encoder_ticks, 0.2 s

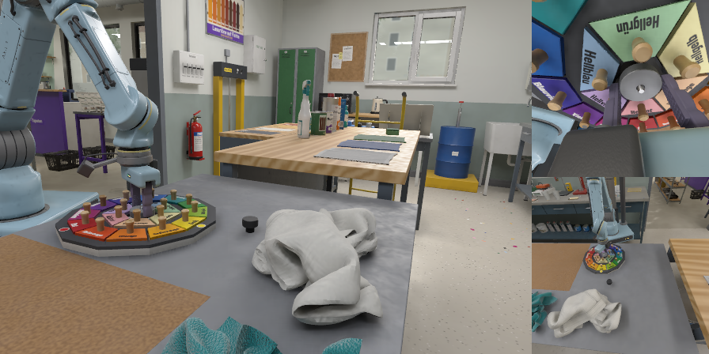R joints 23 25 4 123 -13 38 -68, 449 -138 37, 0 0 -100, 67 -74 0, 49. Torso joints 439. Base. Camera 734 -825 268, -2 97 -23, 100 3 3
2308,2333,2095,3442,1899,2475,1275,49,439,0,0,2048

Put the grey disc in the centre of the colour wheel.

2300,2336,2091,3443,1902,2471,1291,43,439,0,0,2048
